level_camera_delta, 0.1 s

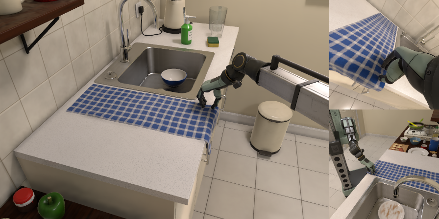R 180 638 888, -1 100 0, -93 -1 36, 24, tips 15 28 124, 21 66 125, 4 67 125, -13 67 122. Camera 1564, 0 60 80, 100 0 0

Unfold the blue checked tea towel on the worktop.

R500502500500500500494t500504500i500496500m500496500r500495500
